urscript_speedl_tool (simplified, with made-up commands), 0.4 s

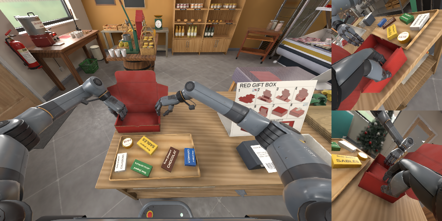R -23 475 437, -34 94 -5, -94 -34 2, 14, tips 17 30 123, 25 62 124, 6 61 124, -14 62 121. L -283 513 440, -5 100 -1, -96 -4 28, 4, tips 17 -42 124, 25 -66 124, 6 -58 128, -13 -56 121. Base. Head 0 46. Camera 1383, 0 72 70, 100 0 0

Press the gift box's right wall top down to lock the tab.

right: speedl(in_tool([0.001, -0.008, 0.023, 0.00, 0.00, 0.00]), a=5)
right: rq_move(216)
right: set_thumb([0.000, 0.000, 0.000])
right: set_index([0.000, 0.000, 0.000])
right: set_middle([0.000, 0.002, 0.002])
right: set_ring([0.000, 0.000, 0.000])
left: speedl(in_tool([0.000, 0.000, 0.000, 0.00, 0.00, 0.00]), a=5)
left: rq_move(255)
left: set_thumb([0.000, 0.000, 0.000])
left: set_index([0.000, 0.000, 0.000])
left: set_middle([0.000, 0.000, 0.000])
left: set_ring([0.000, 0.000, 0.000])
set_base([0.000, 0.000, 0.000])
set_head([0.00, 0.00])
